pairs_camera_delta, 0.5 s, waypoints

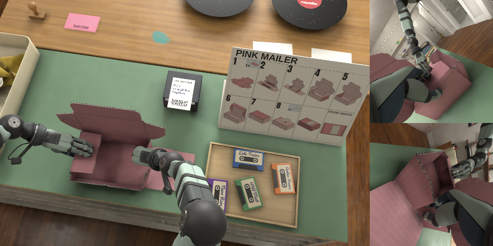R -126 111 1109, 4 1 100, -99 -16 4, 0, tips 13 31 104, 17 42 105, 4 42 104, -10 42 101. L -342 95 1071, 29 41 87, -95 -1 32, 48, tips 17 -30 104, 17 -89 104, 4 -92 105, -10 -91 101. Base. Camera 1100, 1 -38 -92

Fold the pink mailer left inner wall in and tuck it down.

R: position x=+2 y=-8 z=-3 rotation rx=-8.5 ry=-1.4 rz=+0.6 thumb thumb_x=+0 thumb_y=+18 thumb_z=-8 index index_x=-1 index_y=-13 index_z=-6 middle middle_x=+0 middle_y=-3 middle_z=-1 ring ring_x=+0 ring_y=+1 ring_z=+0 | L: rotation rx=+0.0 ry=-0.1 rz=+0.1 grip=-5 thumb thumb_x=-3 thumb_y=-3 thumb_z=-1 index index_x=+0 index_y=+2 index_z=+1 middle middle_x=+0 middle_y=+3 middle_z=+1 ring ring_x=-1 ring_y=+1 ring_z=+1 | base forward=+0 left=+0 turn_left=+0.0
